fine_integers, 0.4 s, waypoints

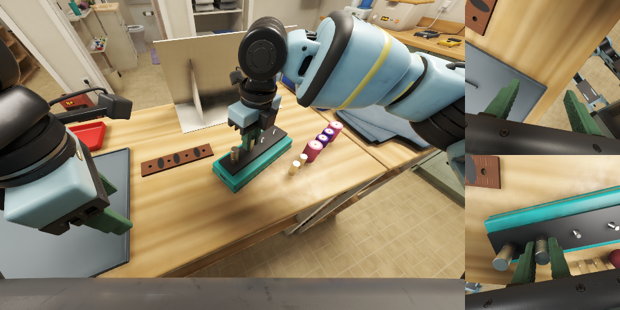R 496 -46 91, 0 1 -100, 66 -75 0, 19. L 307 184 145, 0 0 -100, -75 -66 0, 66. Base. Head 0 51. Camera 217 0 381, 63 0 -77, 0 -100 0
49575,-4560,9059,-29321,-11079,-107,1898,30655,18417,14539,28627,-12930,-1,6622,0,0,0,1,8850

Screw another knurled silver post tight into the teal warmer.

49388,-4671,9152,-31296,1904,-4,1315,30620,18409,14543,28631,-12932,1,6622,-3,-2,0,-4,8841
